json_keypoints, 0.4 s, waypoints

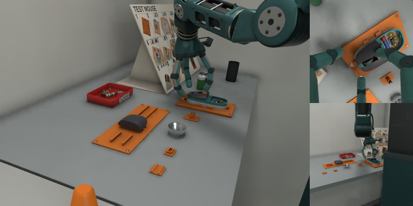R 217 -339 50, -23 12 -97, -4 99 13, 72, tips 0 -46 153, 35 20 154, -40 23 153. Base. Camera 408 441 307, -9 -92 -38, -99 7 8
{"arm": {"points": [244.0, -353.2, 165.7, 218.6, -384.7, 43.7, 214.5, -293.6, 55.7], "thumb": [0.0, -46.3, 152.5], "index": [34.6, 20.0, 153.9], "middle": [-40.5, 23.4, 152.5]}, "base": [0.0, 0.0, 0.000]}

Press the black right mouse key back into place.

{"arm": {"points": [252.3, -337.2, 170.2, 227.2, -369.1, 48.2, 223.0, -277.8, 60.0], "thumb": [0.0, -46.2, 153.1], "index": [34.6, 19.5, 154.0], "middle": [-40.9, 23.6, 152.2]}}
